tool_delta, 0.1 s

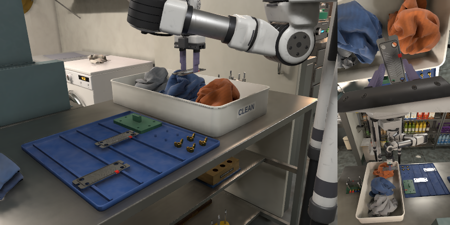R 71 204 1075, -1 100 -1, 71 0 -70, 49. Base. Camera 403, -1 33 94, 100 3 0

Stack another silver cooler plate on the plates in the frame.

R566492500500501500489 B500500500
